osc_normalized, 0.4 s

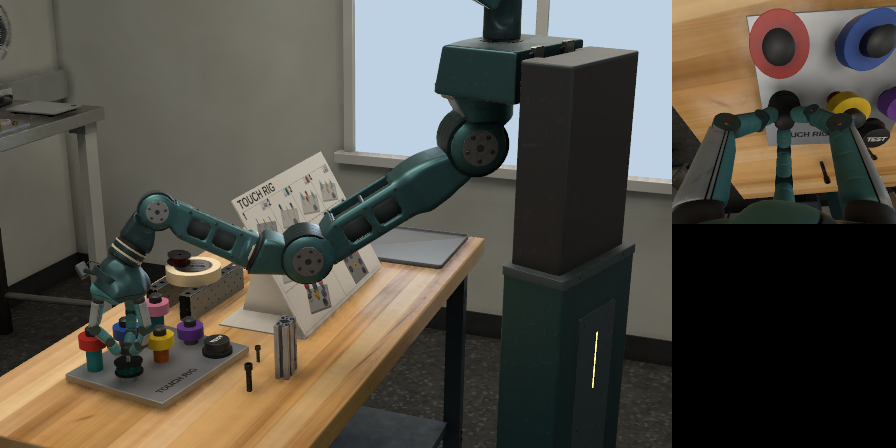R 452 474 81, 0 0 -100, -34 -94 0, 19, tips 0 -17 152, 15 9 151, -16 9 151. Base. Camera -832 1318 780, 65 -69 -31, -73 -68 -1

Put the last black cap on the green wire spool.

[0.001, 0.001, -0.066, 0.000, 0.000, 0.000, 0.73, 0.000, -0.066, 0.026, 0.084, 0.048, 0.041, -0.084, 0.051, 0.041, 0.000, 0.000, 0.000]
